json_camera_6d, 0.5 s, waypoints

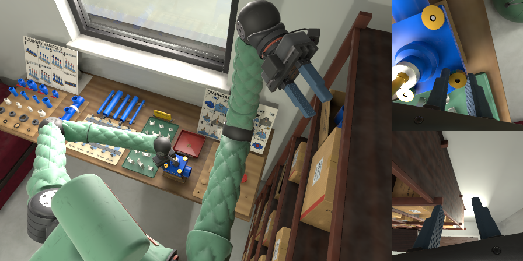R 212 -49 500, 41 83 -38, 20 -49 -85, 40. L -162 188 1506, -1 54 84, -80 50 -33, 23. Base. Camera 1482, 1 -55 -84
{"right": {"position": [0.212, -0.049, 0.500], "rotation": [0.892, -0.269, 0.363, 0.198, -0.489, -0.849], "gripper": 0.040}, "left": {"position": [-0.162, 0.188, 1.506], "rotation": [0.595, 0.676, -0.434, -0.803, 0.496, -0.329], "gripper": 0.023}, "base": [0.000, 0.000, 0.000]}

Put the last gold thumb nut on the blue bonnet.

{"right": {"position": [0.212, -0.049, 0.501], "rotation": [0.892, -0.269, 0.363, 0.198, -0.489, -0.849], "gripper": 0.040}, "left": {"position": [-0.163, 0.189, 1.507], "rotation": [-0.483, 0.731, -0.482, -0.876, -0.407, 0.260], "gripper": 0.015}, "base": [0.000, 0.000, 0.000]}
